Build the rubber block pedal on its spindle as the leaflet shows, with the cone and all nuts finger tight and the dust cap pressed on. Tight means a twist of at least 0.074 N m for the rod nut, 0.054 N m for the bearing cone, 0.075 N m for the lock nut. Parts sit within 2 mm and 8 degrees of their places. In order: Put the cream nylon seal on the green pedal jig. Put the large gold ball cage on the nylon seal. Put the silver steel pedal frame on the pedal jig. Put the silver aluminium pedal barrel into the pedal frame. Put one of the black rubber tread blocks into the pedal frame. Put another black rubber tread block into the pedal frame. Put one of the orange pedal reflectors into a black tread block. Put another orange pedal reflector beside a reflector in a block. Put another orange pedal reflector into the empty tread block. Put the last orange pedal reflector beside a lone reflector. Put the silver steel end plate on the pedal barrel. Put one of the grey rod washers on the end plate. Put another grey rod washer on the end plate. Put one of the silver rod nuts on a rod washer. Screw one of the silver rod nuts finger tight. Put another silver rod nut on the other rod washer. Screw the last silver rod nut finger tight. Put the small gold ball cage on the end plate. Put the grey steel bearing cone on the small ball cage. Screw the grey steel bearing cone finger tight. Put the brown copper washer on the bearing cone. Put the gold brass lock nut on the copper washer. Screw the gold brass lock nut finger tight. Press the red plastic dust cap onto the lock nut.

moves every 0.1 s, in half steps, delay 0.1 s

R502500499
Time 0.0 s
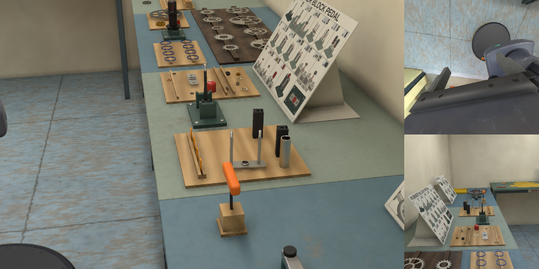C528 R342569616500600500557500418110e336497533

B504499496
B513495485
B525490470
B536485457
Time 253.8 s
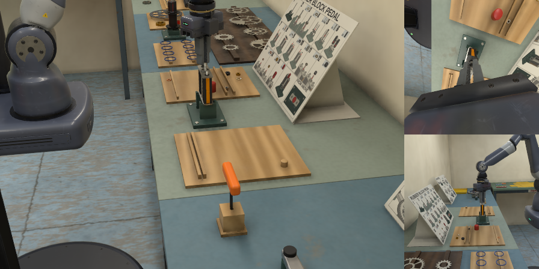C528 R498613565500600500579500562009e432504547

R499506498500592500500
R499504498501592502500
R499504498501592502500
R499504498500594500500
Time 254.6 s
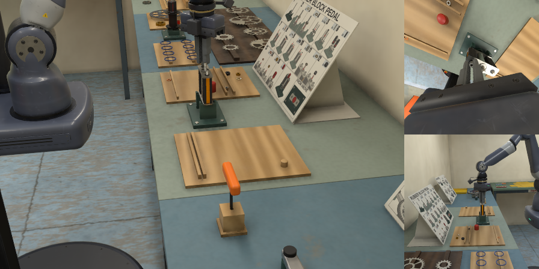C528 R499613565500600500574500433009e432504547

R499504498501592502500
R497504499500592500500
R497504499500592500500
R497506499500590500500
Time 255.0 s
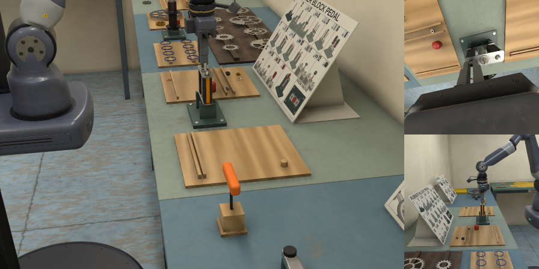C528 R498613565500600500523500403009e432504547

R497506499500576500500
R497506499501554502500
R497506499501528502500
R497506499500510500500
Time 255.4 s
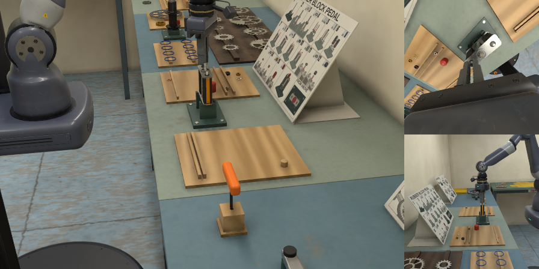C528 R498613565500600500466500406009e432504547

hold
hold
hold
R497506499501520502500
R497506499501542502500
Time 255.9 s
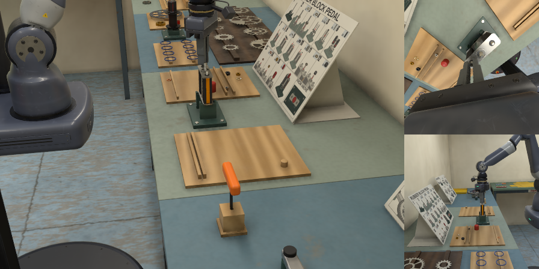C528 R498613565501600500464500407009e432504547

R497506499500564500500
R497506499500582500500
R499506498501592502500
R499504498501594502500
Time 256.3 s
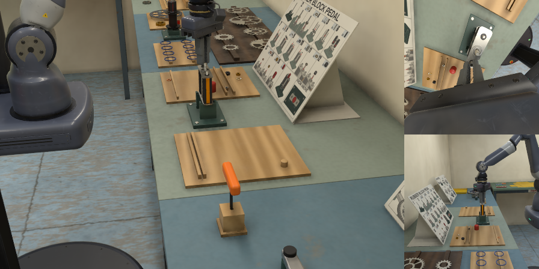C528 R498613565501600500427500431009e432504547

R499504498500592500500
R499504498500592500500
R497504499500594500500
R497504499500592500500
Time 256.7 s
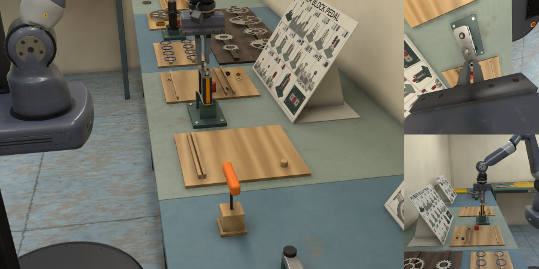C528 R498613565500600500400500495009e432504547

R497506499500592500500
R497506499500590500500
R497506499500574500500
R497506499501552502500
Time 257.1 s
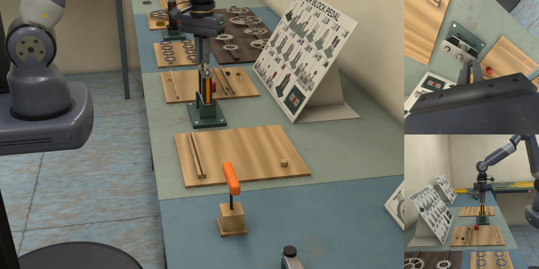C528 R498613565501600500420501559009e432504547

R497506499501528502500
R497506499500510500500
hold
hold
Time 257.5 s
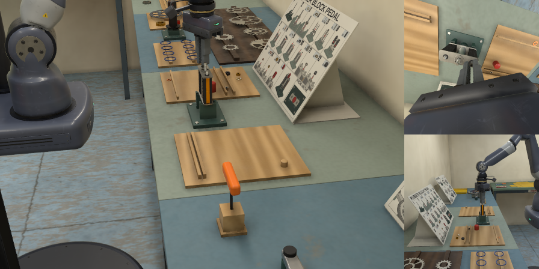C528 R498613565500600500437500577009e432504547

hold
R497502499
R498500497500500500508
hold
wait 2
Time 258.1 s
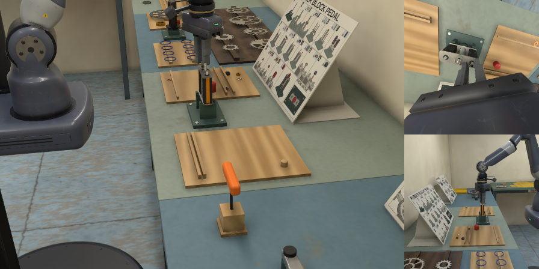C528 R498613564501600500437500577017e432504547

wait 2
R500498500500498500500
R500498500500478500500
R497498499500454500500
R497500499500428500500
R500500500500406500500
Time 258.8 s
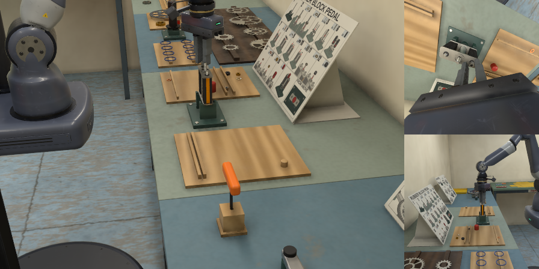C528 R498613565500600500424500565017e432504547

R500500500500396500500
R499500498500394500500
R499500498500394500500
R499500498500394500500
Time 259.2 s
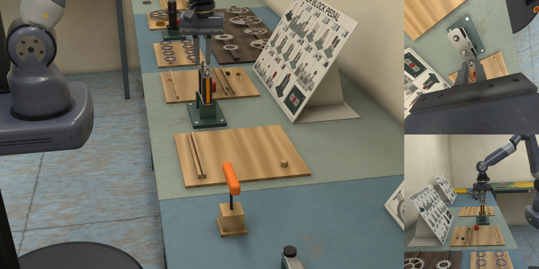C528 R498613565500600500400500495017e432504547

R499500498500396500500
R499500498500394500500
R499498498500396500500
R499498498500396500500
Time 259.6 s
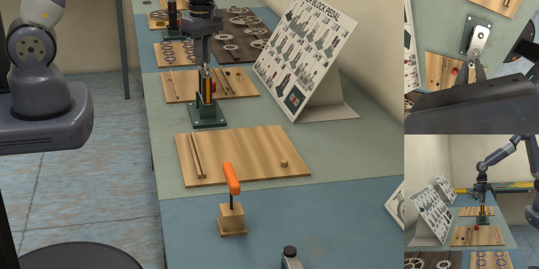C528 R498613565500600500427500431017e432504547

R499498498500394500500
R499498498498394501500
R499498498500394500500
R500500500500396500500
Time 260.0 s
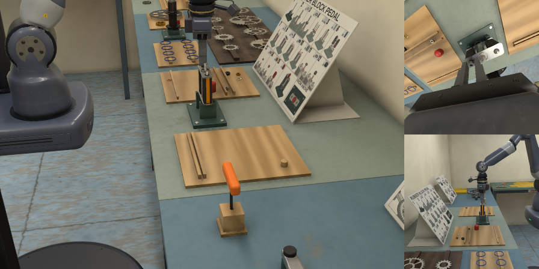C528 R498613565500600500509500400017e432504547

R499500498500394500500
R499498498500394500500
R499498498500394500500
R499498498500396500500
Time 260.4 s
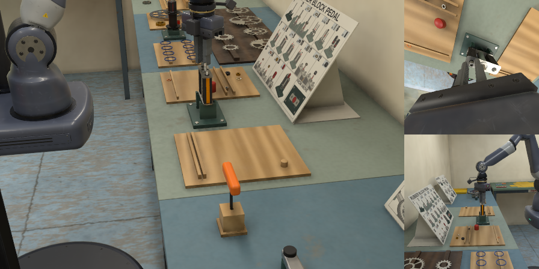C528 R498613565500600500578500438017e432504547

R499500498500396500500
R502500499500396500500
R500500500500396500500
R499498498500394500500
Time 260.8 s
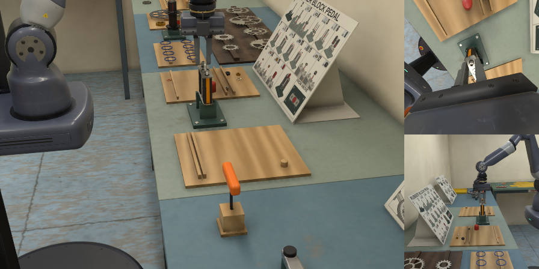C528 R499613565500600500599500513017e433504547

R499498498500394500500
R499498498500398500500
R499500498502418499500
R498500497502442499500
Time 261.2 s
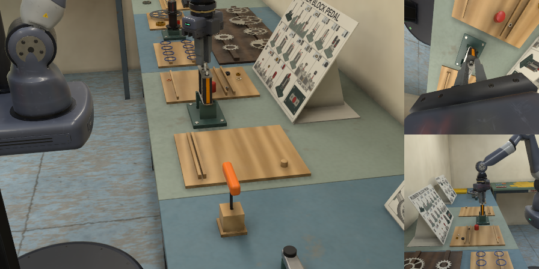C528 R499613565500600500560501580017e433504547

R496498498500468500500
R497498499
hold
hold
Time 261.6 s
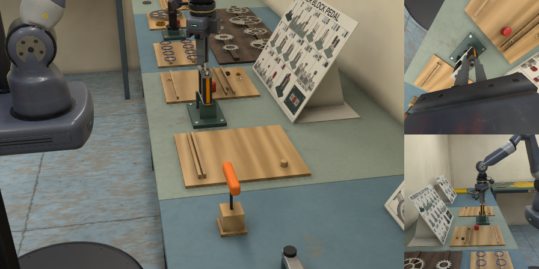C528 R498613564500600500535500594017e432504547

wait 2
R500500500
hold
R499500498
R499500498
hold
R499500498500500500496
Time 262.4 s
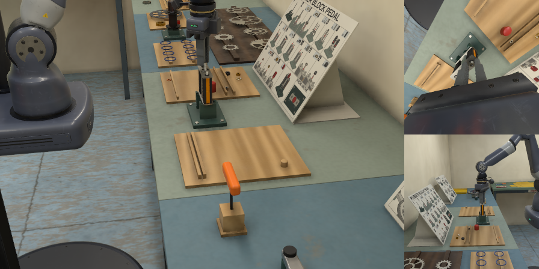C528 R499613565500600500536500593017e433504547

hold
R499498498500500500496
hold
R499498498500500500497
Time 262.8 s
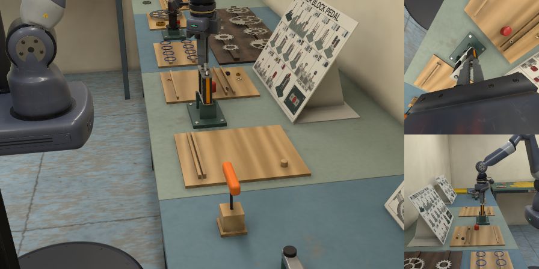C528 R499613565500600500536500593009e433504547

hold
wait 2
R499498498500504500500
R499498498500522500500
R497498499500546500500
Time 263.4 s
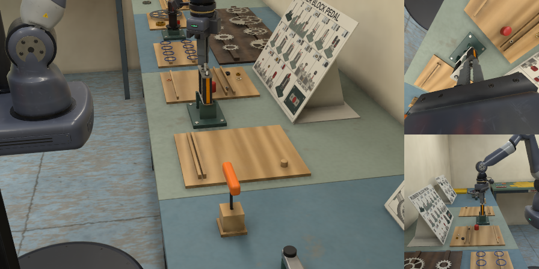C528 R499613565500600500537500593009e433505547

R497498499499574498500
R497498499499594498500
R497498499500602500500
R497498499500606500500
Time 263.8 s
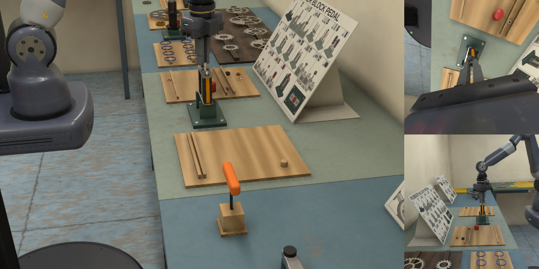C528 R498613565500600500578500562009e432504547

R499498498500606500500
R499498498500606500500
R499500498500606500500
R499500498500604500500
